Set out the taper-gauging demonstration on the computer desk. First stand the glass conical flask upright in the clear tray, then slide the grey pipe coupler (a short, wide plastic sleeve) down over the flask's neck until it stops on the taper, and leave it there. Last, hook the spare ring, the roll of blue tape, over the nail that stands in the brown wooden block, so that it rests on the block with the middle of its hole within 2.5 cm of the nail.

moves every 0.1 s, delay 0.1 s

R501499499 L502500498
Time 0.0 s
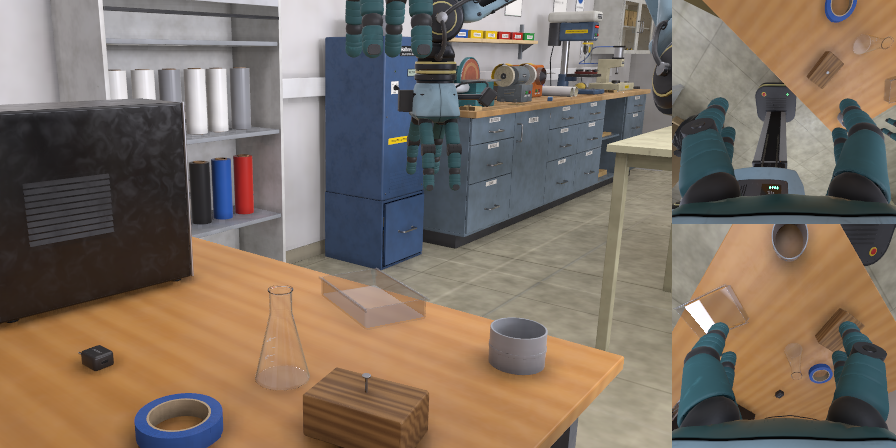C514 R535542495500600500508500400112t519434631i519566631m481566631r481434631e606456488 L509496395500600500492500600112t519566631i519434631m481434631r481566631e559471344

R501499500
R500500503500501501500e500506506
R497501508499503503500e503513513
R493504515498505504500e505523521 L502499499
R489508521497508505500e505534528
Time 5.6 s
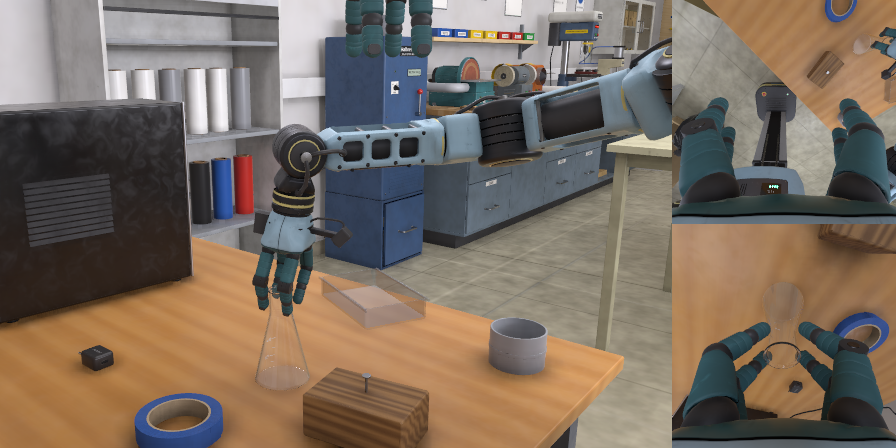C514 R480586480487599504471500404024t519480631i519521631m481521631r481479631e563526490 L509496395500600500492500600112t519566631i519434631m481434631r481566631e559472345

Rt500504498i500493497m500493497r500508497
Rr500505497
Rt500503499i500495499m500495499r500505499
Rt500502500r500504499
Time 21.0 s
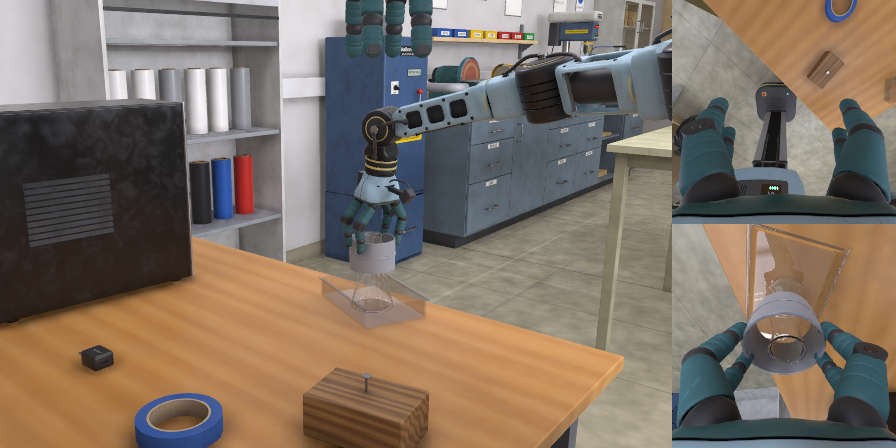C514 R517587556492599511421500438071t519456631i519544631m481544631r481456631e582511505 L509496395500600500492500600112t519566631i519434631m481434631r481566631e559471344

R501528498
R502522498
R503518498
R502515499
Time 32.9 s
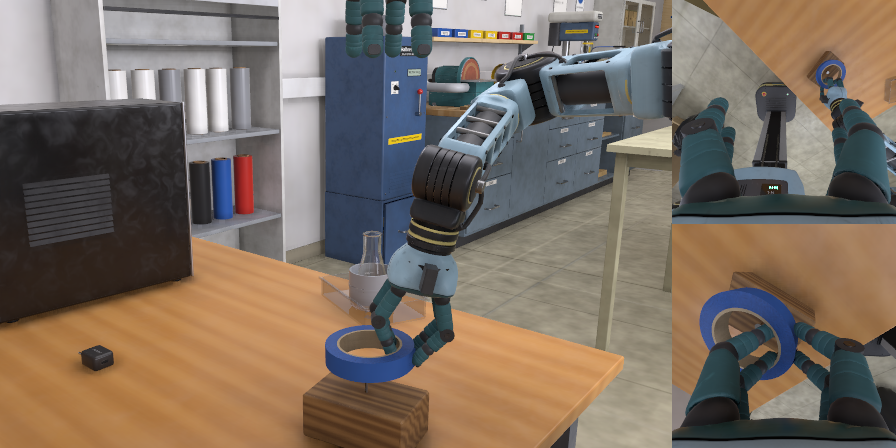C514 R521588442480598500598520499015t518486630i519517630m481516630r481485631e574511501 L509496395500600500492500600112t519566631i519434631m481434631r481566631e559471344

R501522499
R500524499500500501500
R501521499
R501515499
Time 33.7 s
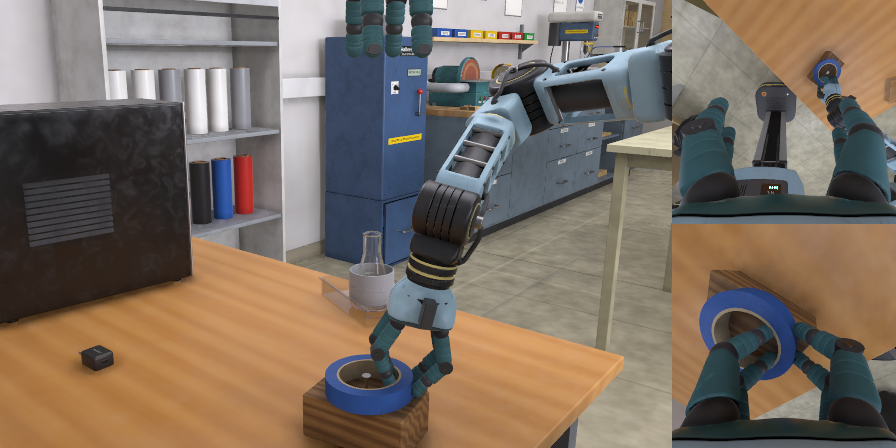C514 R521599442479598500598521499015t518486630i519517630m481516630r481485631e572515500 L509496395500600500492500600112t519566631i519434631m481434631r481566631e559471344

hold
Rt500505498i500491497m500491497r500508497
R501498499t500499500i500501500m500501500r500500501
R502497499t500498500i500502500m500502500r500498500
R502495499t500496500i500504500m500504500r500496500
R502489499t500489500i500511500m500510500r500490499
R502479500t501486500i500513500m500514500r500487499
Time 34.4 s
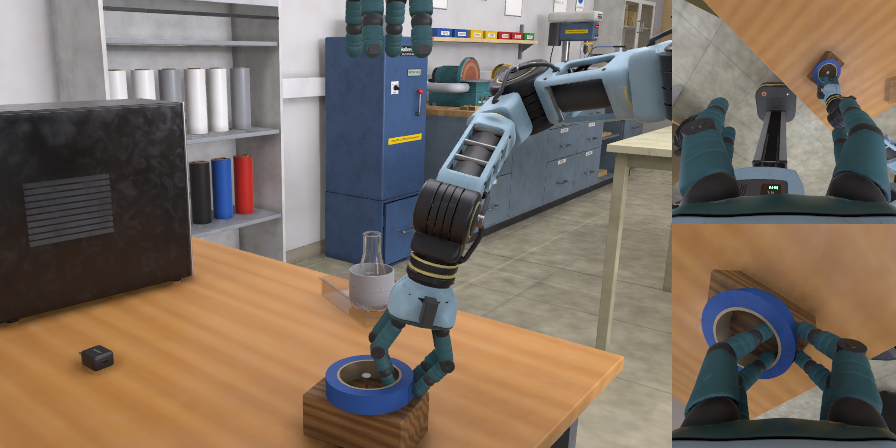C514 R521598442479598500598521499022t518482631i519520630m481519631r481481631e572515500 L509496395500600500492500600112t519566631i519434631m481434631r481566631e559471344

R504466499t501490500i500508500m500509500r500491500
R509455499t501496500
R520451499
R531452499
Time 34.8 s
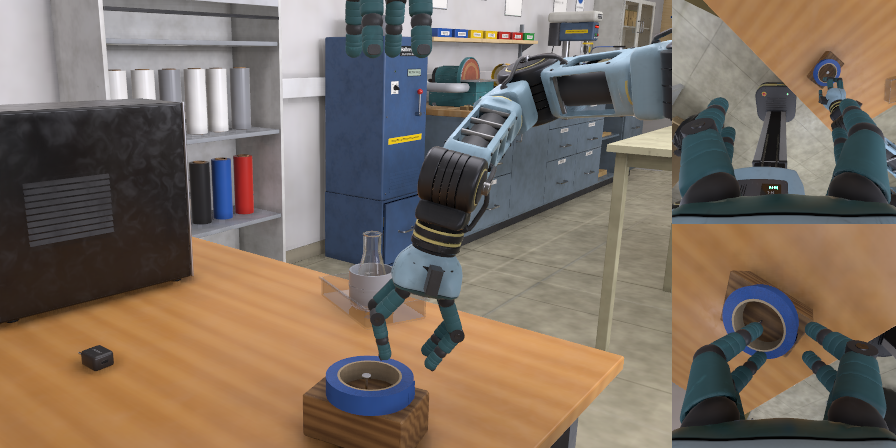C514 R523586442479598500598521499043t519471631i519530631m481529631r481471631e575512502 L509496395500600500492500600112t519566631i519434631m481434631r481566631e559471344

R536461499
R533471499
R523483499
hold
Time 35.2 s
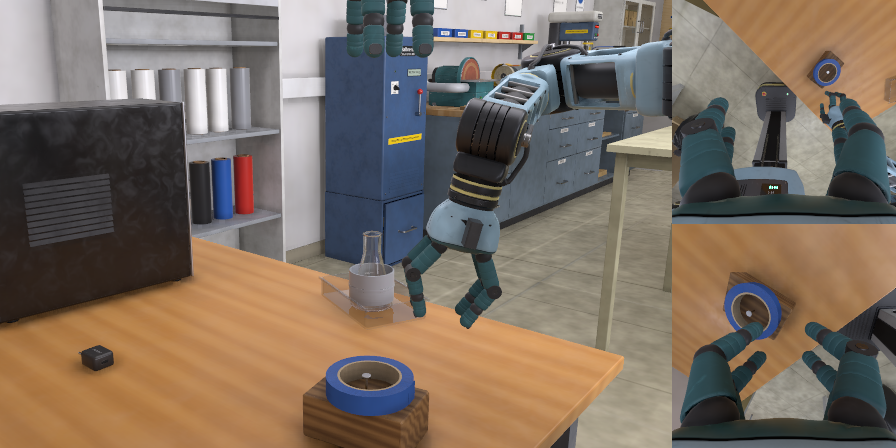C514 R533573442478598500598522499043t519471631i519530631m481529631r481471631e584508506 L510496395500600500492500600112t519566631i519434631m481434631r481566631e559471344

hold
hold
hold
hold
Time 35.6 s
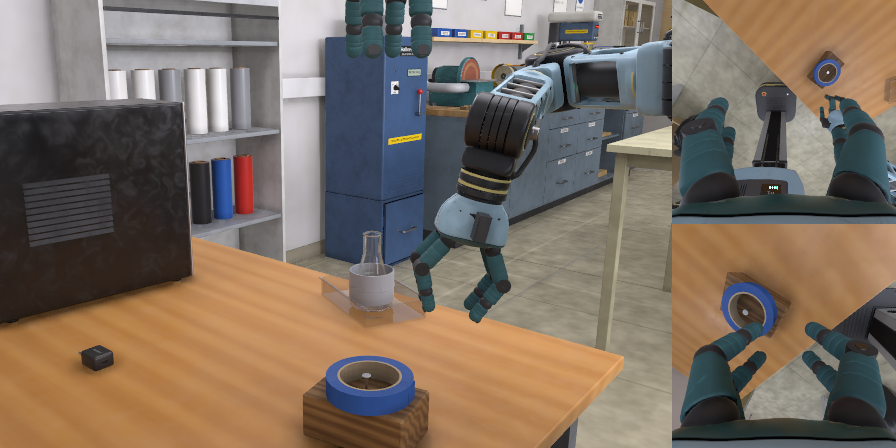C514 R535573442479598500598521499043t519471631i519530631m481529631r481471631e585508506 L509497395500600500492500600112t519566631i519434631m481434631r481566631e559471344

hold
hold
hold
hold
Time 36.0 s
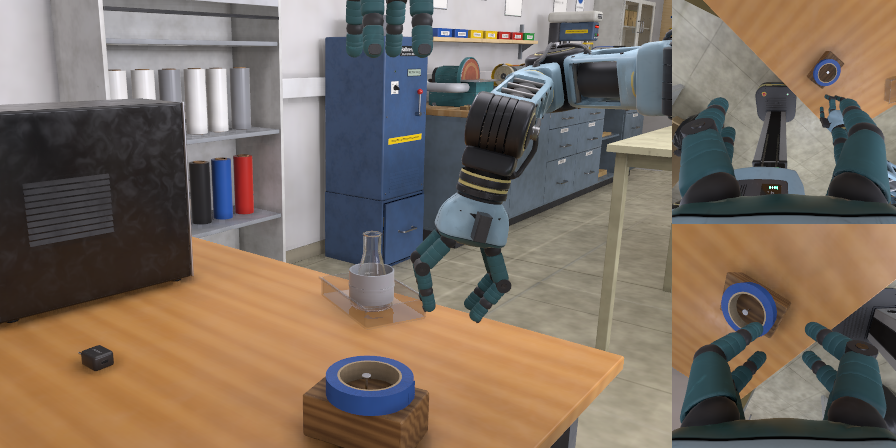C514 R535572442479598500598521499043t519471631i519530631m481529631r481471631e585508506 L509496395500600500492500600112t519566631i519434631m481434631r481566631e559471344

hold
hold
hold
hold
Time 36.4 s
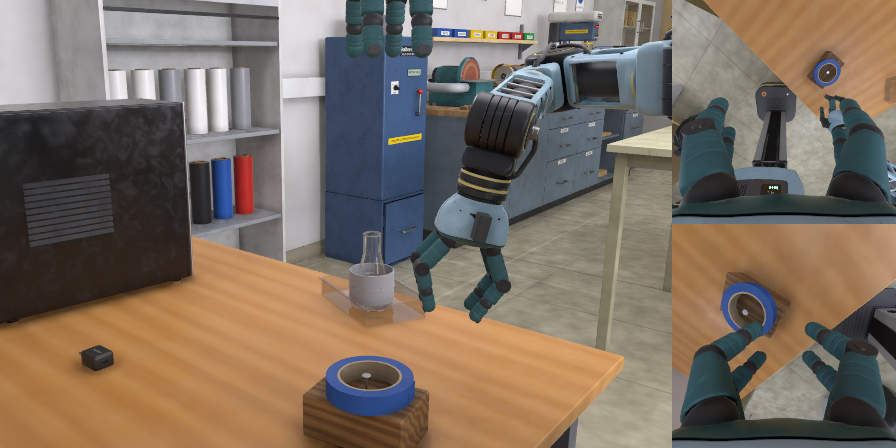C514 R535572442479598500598521499043t519471631i519530631m481529631r481471631e585508506 L509496395500600500492500600112t519566631i519434631m481434631r481566631e559471344

hold
hold
hold
hold
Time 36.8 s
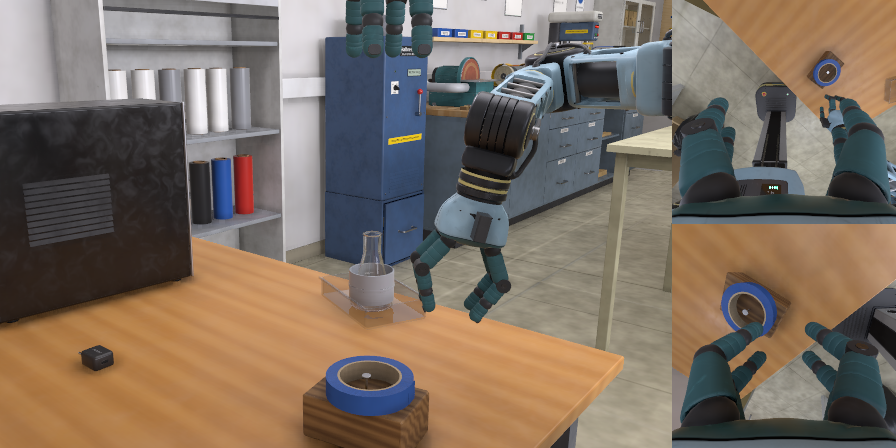C514 R535572442479598500598521499043t519471631i519530631m481529631r481471631e585508506 L509496395500600500492500600112t519566631i519434631m481434631r481566631e559471344

done
